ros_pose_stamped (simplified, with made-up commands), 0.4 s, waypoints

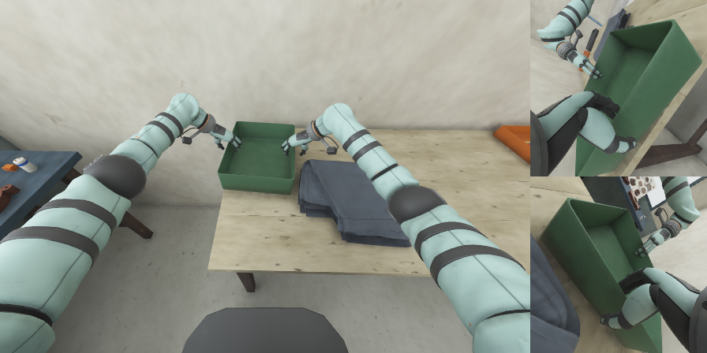R 659 -110 867, 26 -3 -97, 10 99 0, 39, tips 13 13 105, 18 65 105, 3 65 105. L 687 137 867, 26 -2 -97, 10 99 0, 40, tips 13 -13 104, 18 -65 106, 4 -65 105. Base. Head 0 40. Camera 169 0 1320, 64 0 -77, 0 -100 0
right_pose: {position: {x: 0.6592, y: -0.1095, z: 0.8672}, orientation: {x: 0.051, y: 0.990, z: -0.008, w: 0.130}}
right_gripper: {position: 0.0394}
right_thumb: {thumb_x: 0.0126, thumb_y: 0.0131, thumb_z: 0.1046}
right_index: {index_x: 0.0180, index_y: 0.0652, index_z: 0.1053}
right_middle: {middle_x: 0.0035, middle_y: 0.0651, middle_z: 0.1049}
left_pose: {position: {x: 0.6869, y: 0.1372, z: 0.8672}, orientation: {x: 0.050, y: 0.990, z: -0.006, w: 0.131}}
left_gripper: {position: 0.0396}
left_thumb: {thumb_x: 0.0125, thumb_y: -0.0133, thumb_z: 0.1042}
left_index: {index_x: 0.0182, index_y: -0.0655, index_z: 0.1056}
left_middle: {middle_x: 0.0036, middle_y: -0.0655, middle_z: 0.1053}
base: {forward: 0.0000, left: 0.0000, turn_left: 0.000}
head: {pan: 0.000, tilt: 0.698}

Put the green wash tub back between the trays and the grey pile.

right_pose: {position: {x: 0.6591, y: -0.1091, z: 0.8675}, orientation: {x: 0.050, y: 0.990, z: -0.008, w: 0.130}}
right_gripper: {position: 0.0291}
right_thumb: {thumb_x: 0.0126, thumb_y: 0.0191, thumb_z: 0.1046}
right_index: {index_x: 0.0180, index_y: 0.0602, index_z: 0.1053}
right_middle: {middle_x: 0.0035, middle_y: 0.0611, middle_z: 0.1049}
left_pose: {position: {x: 0.6871, y: 0.1375, z: 0.8674}, orientation: {x: 0.050, y: 0.990, z: -0.005, w: 0.131}}
left_gripper: {position: 0.0293}
left_thumb: {thumb_x: 0.0125, thumb_y: -0.0183, thumb_z: 0.1042}
left_index: {index_x: 0.0182, index_y: -0.0595, index_z: 0.1056}
left_middle: {middle_x: 0.0036, middle_y: -0.0605, middle_z: 0.1053}
base: {forward: 0.0002, left: 0.0000, turn_left: 0.000}
